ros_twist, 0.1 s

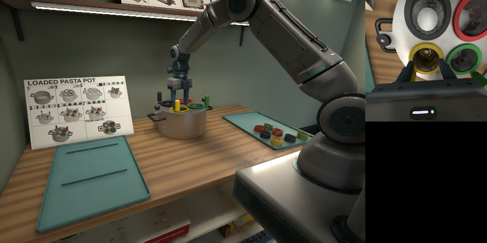R 639 156 1044, 0 0 -100, 25 -97 0, 60. Base. Camera -141 531 1308, 83 -42 -38, -44 -90 2

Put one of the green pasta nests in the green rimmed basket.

twist: {linear: {x: -0.027, y: -0.052, z: 0.149}, angular: {x: 0.00, y: 0.00, z: -0.04}}
gripper: {position: 0.064}
cmd_vel: {linear: {x: 0.000, y: 0.000}, angular: {z: 0.00}}
